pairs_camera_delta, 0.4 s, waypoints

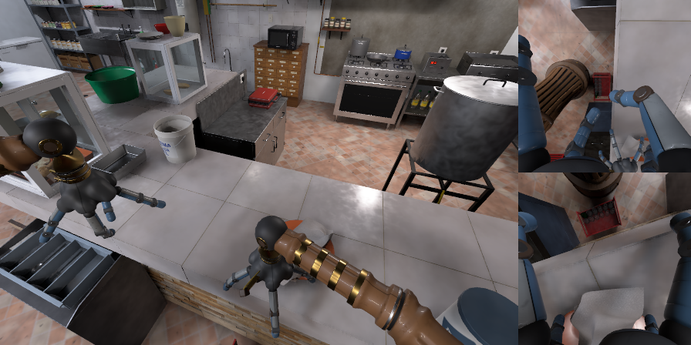R 33 363 744, 1 77 64, -8 -64 76, 195, tips 0 -137 159, 136 0 162, 0 138 162, -138 0 162. L -422 145 653, 1 76 65, -40 -59 70, 32, tips 0 26 179, 146 0 157, 0 -26 179, -144 0 159. Camera 771, -1 -76 -65

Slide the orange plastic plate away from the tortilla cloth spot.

R: position x=+47 y=-21 z=+24 rotation rx=-0.2 ry=+2.0 rz=+2.0 thumb thumb_x=+0 thumb_y=+0 thumb_z=+0 index index_x=+1 index_y=+0 index_z=-1 middle middle_x=+0 middle_y=+0 middle_z=+0 ring ring_x=+0 ring_y=+0 ring_z=+0 | L: position x=+0 y=+0 z=+0 rotation rx=+0.1 ry=-0.3 rz=+0.1 grip=+1 thumb thumb_x=+0 thumb_y=+1 thumb_z=+0 index index_x=+0 index_y=+0 index_z=+0 middle middle_x=+0 middle_y=-1 middle_z=-1 ring ring_x=-2 ring_y=+0 ring_z=-2
